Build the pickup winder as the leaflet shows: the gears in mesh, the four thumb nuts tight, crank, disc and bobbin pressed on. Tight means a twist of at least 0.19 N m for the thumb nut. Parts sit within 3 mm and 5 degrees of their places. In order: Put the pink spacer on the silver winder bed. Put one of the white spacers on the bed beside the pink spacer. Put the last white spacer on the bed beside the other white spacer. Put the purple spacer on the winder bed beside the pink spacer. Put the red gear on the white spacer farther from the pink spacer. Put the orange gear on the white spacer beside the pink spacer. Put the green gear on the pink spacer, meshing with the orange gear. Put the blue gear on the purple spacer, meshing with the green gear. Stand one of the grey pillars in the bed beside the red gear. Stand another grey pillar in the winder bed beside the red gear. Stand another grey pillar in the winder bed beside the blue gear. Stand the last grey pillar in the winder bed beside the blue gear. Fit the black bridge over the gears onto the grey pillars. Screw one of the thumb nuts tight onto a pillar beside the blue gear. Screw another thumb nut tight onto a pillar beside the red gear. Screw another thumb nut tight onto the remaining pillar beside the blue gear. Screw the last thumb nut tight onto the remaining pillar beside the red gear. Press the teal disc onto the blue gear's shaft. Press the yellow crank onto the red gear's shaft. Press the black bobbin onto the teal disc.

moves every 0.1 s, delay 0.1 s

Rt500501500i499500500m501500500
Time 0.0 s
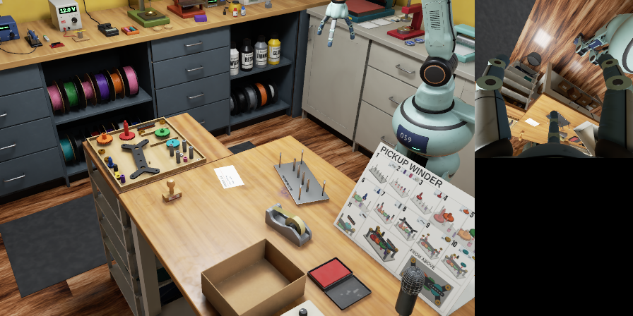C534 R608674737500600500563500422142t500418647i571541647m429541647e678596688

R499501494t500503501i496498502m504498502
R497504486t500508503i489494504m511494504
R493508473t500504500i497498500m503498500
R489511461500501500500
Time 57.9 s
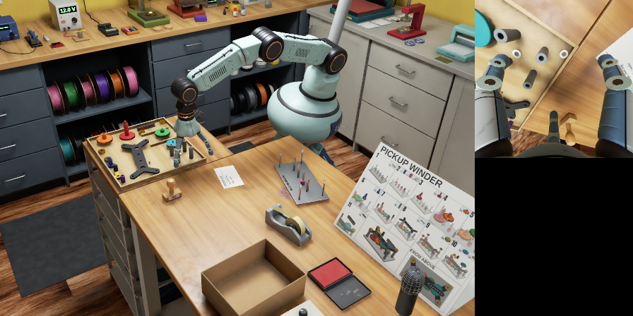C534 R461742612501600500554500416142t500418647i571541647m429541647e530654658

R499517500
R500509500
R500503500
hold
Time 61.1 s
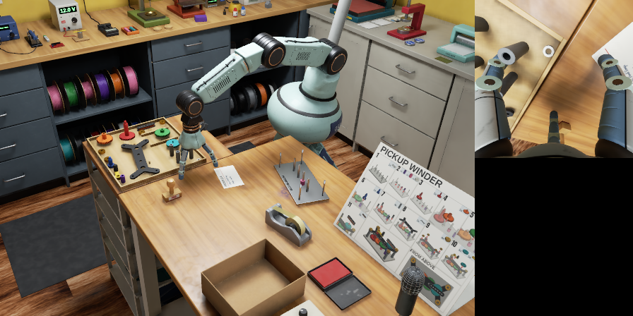C534 R465748606500600500554500416142t500418646i571541647m429541647e532657654

R500492500
hold
hold
hold
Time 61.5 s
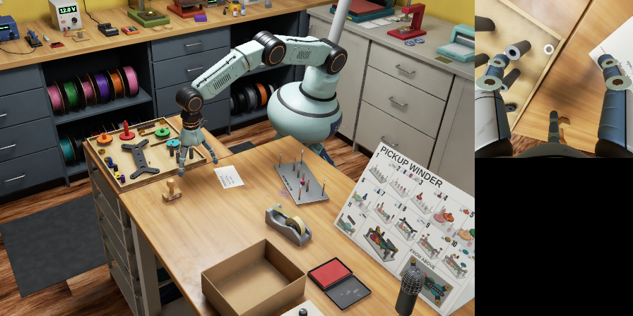C534 R465745606500600500554500416142t500418646i571541647m429541647e532656654

R500496500
R500491500
R500485500
R500481500
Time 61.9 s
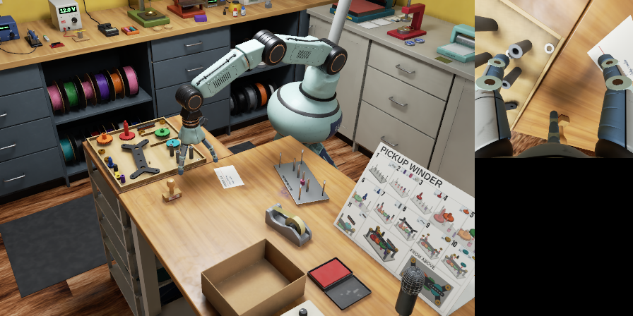C534 R465742606500600500554500416142t500418646i571541647m429541647e533654655

R500479500
R499481501500498500500t500505500i496498500m504498500
R497488504500492500500
R495497508500486500500t500510500i492495500m508495500
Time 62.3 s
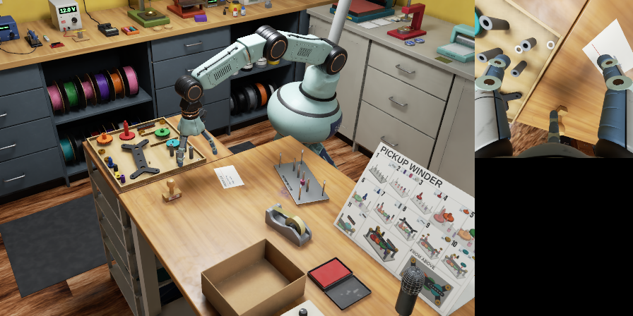C534 R465734607500600500556500417142t500421647i568540647m431540647e534651656

R494501510500484500500t500511500i491494500m510494500
R493501510500483500500t500504501i499499501m501499501
R494501509500482500500t500502501i495497501m505497501
R494501509500483500500t500504499i492496499m507496499
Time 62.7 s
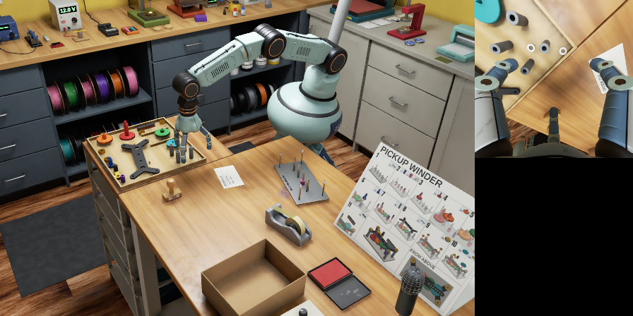C534 R462734611500600500577500436126t500430648i562535648m438536648e532650658

R494501510500483500500t500508499i492496499m508496499
R493501510500483500500t500509499i493496499m507496499
R493501510500483500500t500508500i491495500m509495500
R494502509500483500500t500506500i490494500m510494500
